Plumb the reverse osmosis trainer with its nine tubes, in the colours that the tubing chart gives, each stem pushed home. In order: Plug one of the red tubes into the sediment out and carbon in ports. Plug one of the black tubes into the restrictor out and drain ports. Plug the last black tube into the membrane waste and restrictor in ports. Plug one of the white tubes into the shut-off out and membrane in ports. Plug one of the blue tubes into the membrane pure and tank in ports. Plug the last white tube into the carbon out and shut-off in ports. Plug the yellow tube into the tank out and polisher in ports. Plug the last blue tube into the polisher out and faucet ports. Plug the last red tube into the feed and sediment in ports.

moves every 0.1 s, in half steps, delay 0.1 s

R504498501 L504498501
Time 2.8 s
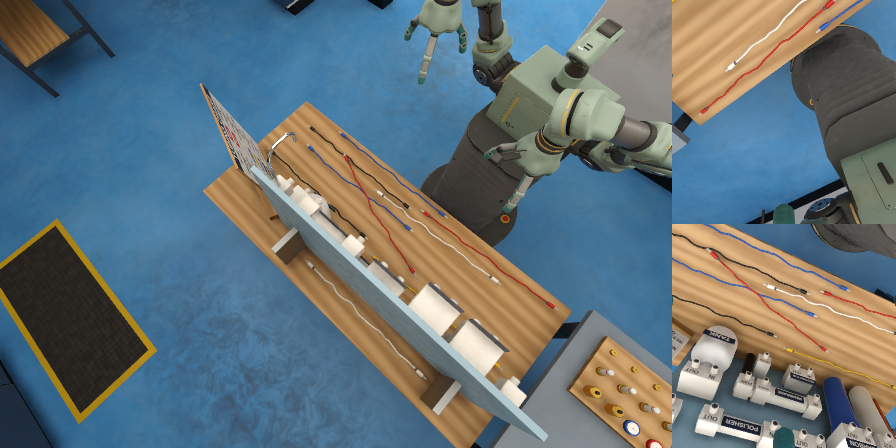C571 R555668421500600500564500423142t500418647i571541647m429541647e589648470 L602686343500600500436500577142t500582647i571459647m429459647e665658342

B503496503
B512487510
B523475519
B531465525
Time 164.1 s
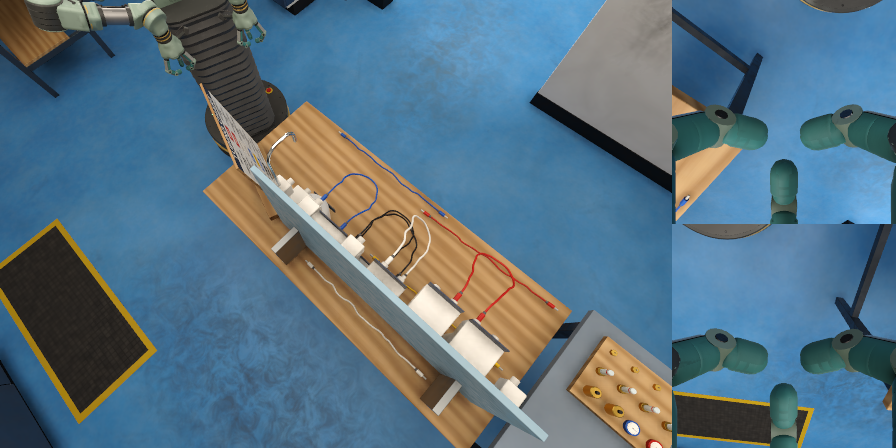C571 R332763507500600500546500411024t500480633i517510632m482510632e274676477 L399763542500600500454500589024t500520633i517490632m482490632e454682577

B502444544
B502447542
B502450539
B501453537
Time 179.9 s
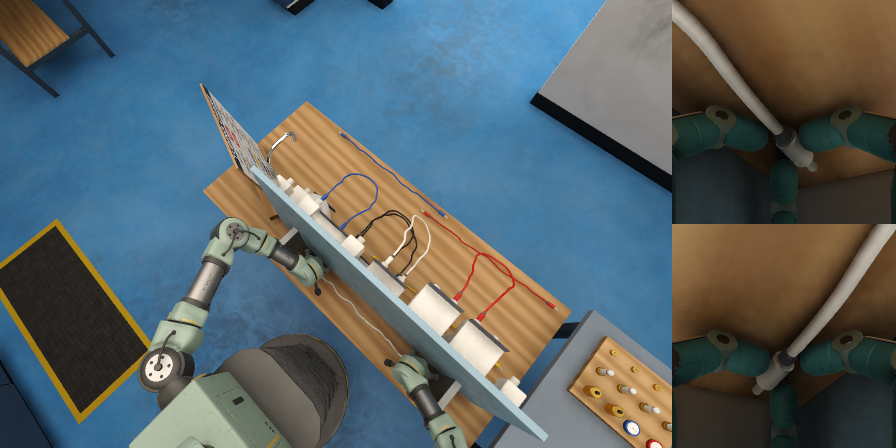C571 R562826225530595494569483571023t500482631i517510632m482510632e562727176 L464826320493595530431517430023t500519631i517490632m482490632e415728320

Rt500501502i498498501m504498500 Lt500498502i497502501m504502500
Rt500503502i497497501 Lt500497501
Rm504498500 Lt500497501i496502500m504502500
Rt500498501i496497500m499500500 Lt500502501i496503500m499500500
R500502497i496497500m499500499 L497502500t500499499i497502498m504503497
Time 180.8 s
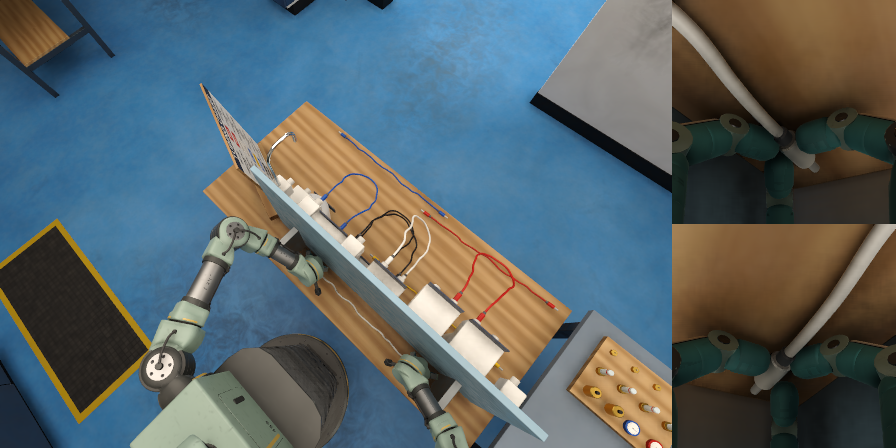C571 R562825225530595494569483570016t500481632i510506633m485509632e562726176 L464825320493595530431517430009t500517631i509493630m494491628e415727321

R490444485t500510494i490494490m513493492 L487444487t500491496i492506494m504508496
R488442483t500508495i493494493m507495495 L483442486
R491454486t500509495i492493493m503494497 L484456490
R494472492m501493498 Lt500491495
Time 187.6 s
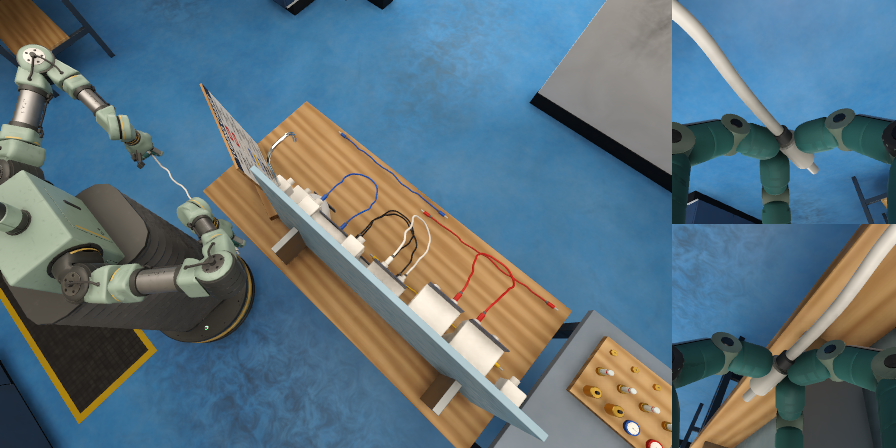C571 R400781329520597484568498573009t500484632i507507631m493508630e426694286 L305781425486597519427503432009t500516632i509493631m496491629e262694450

B500505500
B500503499
B500505496
B500509492
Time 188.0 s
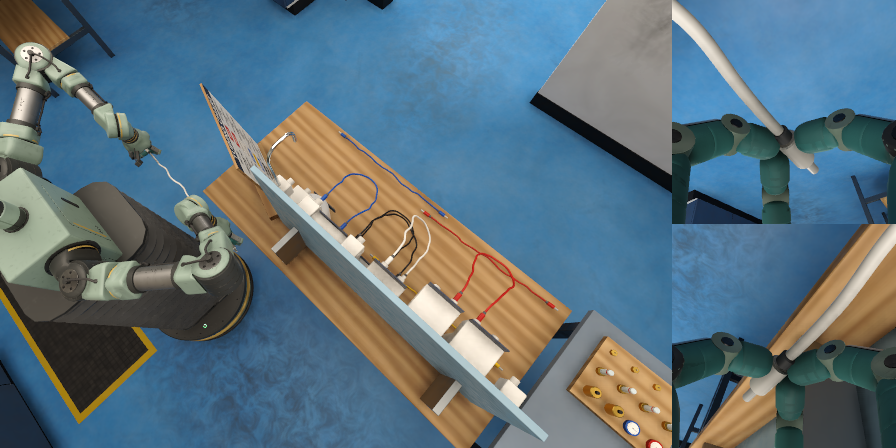C571 R399781329520597484568498573009t500484632i507507631m493508630e424694287 L305781426486597519426503432009t500516632i509493631m496491629e261694452

B500513489
B500518486
B501522482
B501526479
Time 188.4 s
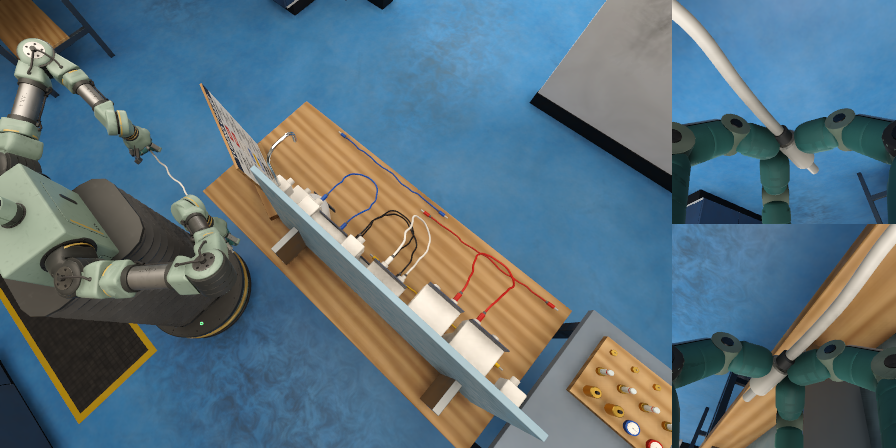C571 R394781330519597483571498570009t500484632i507507631m493508630e418693287 L304781431487597520424503435009t500516632i509493631m496491629e262694458

B501529476
B500533473
B501537470
B501541467
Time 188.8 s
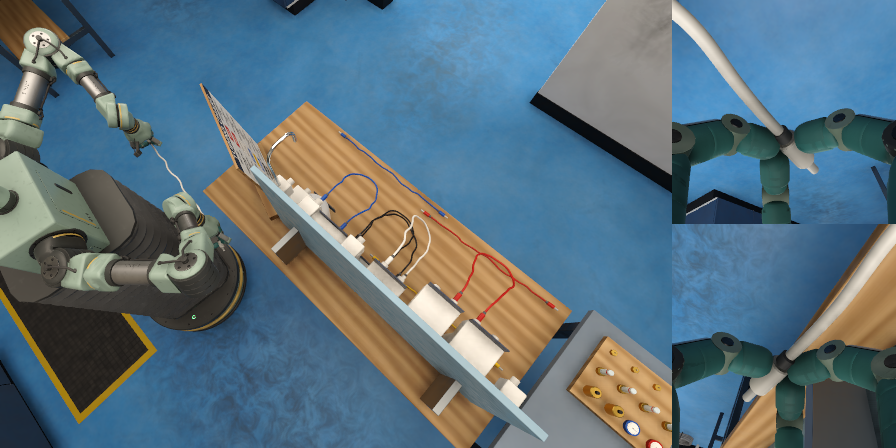C571 R386781331518597482577498564009t500484632i507507631m493508630e406694287 L304781439488597521419503442009t500516632i509493631m496491629e264694470

B501544464
B502548461
B502551459
B502554456
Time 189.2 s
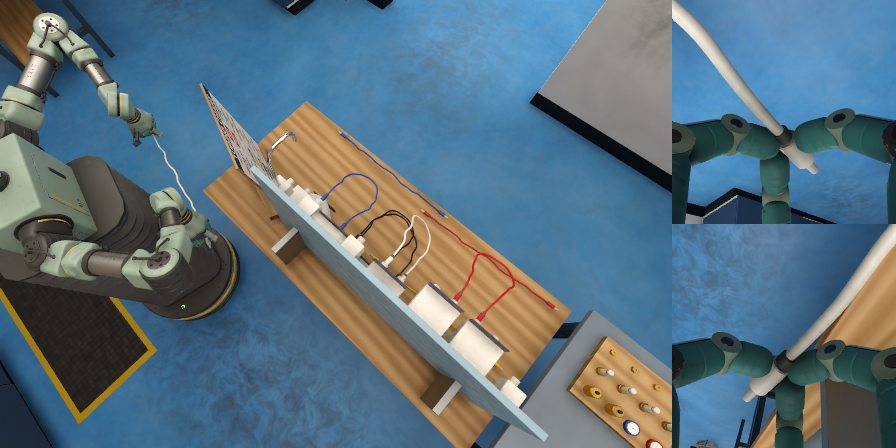C571 R374781335516597480583498555008t500484632i507507631m493508630e388694289 L304781451491597522413503451009t500516632i509493631m496491629e268694487

B502556454
B503559452
B503562450
B503564448
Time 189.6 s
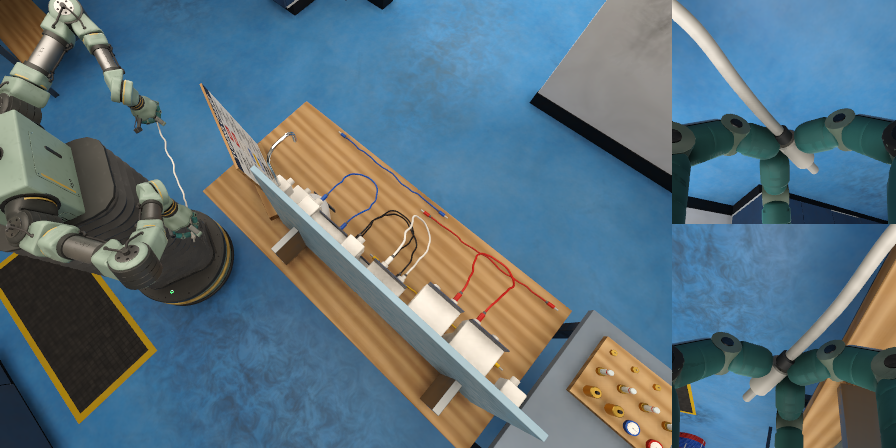C571 R359781342513597478590498543008t500484632i507507631m493508630e367694294 L307781466494597523407503464009t500516632i509493631m496491629e276694507

B503566447
B503568446
B504569444
B504570442
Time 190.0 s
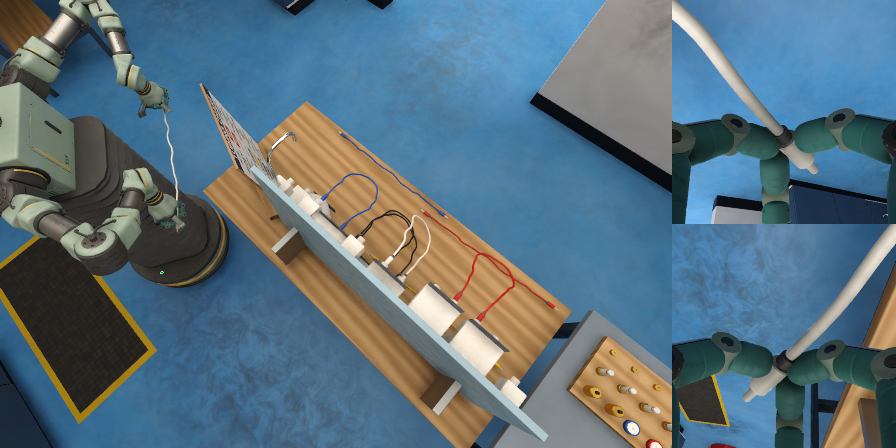C571 R344781352509597476596498528008t500484632i507507631m493508630e344694303 L312781484498597524402503479009t500516632i509493631m496491629e288694528

B504572441
B504573441
B504574440
B504574440
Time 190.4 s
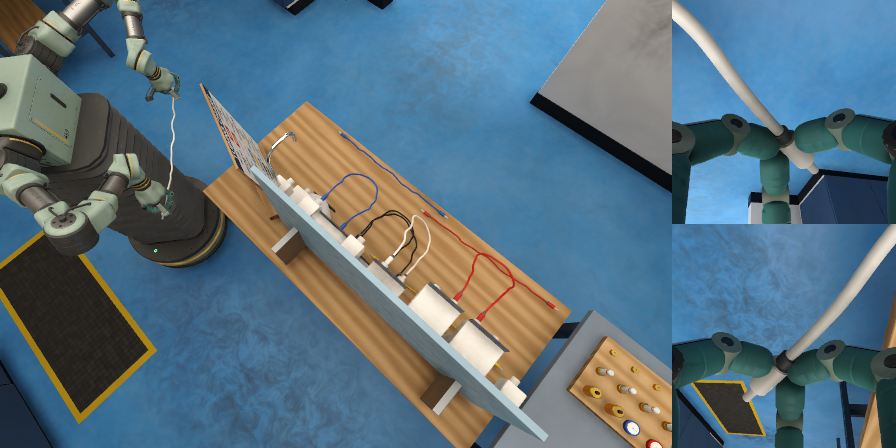C571 R329781366505597475599498511008t500484632i507507631m493508630e321694317 L321781501502597524400503497009t500516632i509493631m496491629e305694548

B504574440
B504574440
B504574440
B504574440
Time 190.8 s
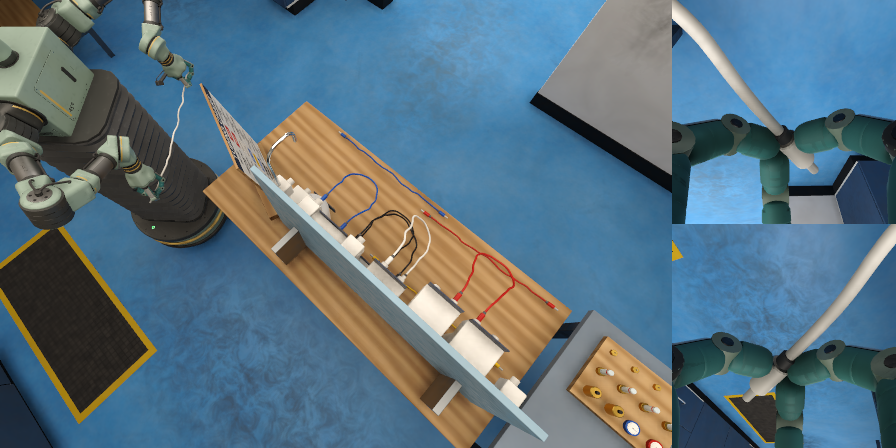C571 R317781382500597474600498493008t500484632i507507631m493508630e301694336 L333781516506597523401503515009t500516632i509493631m496491629e326694566

B504573440
B504572441
B504571443
B504570444
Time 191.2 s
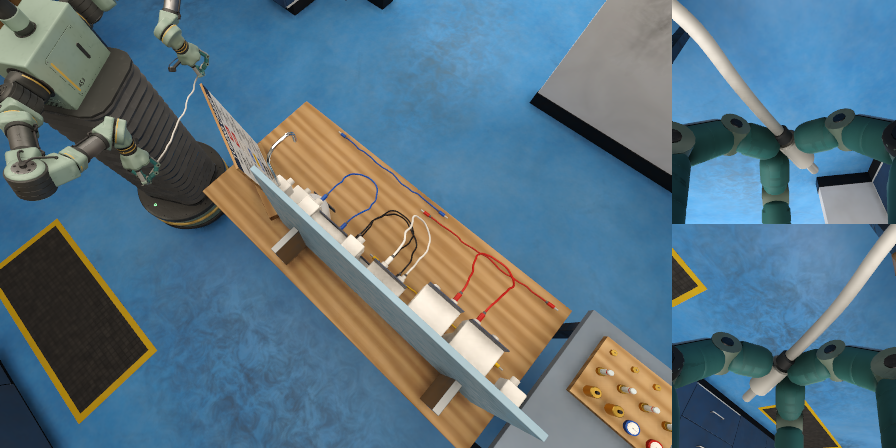C571 R309781399496597475597498476008t500484632i507507631m493508630e284694357 L348781529510597521405503532009t500516632i509493631m496491629e349694579

B503568445
B503566446
B503564448
B503562449
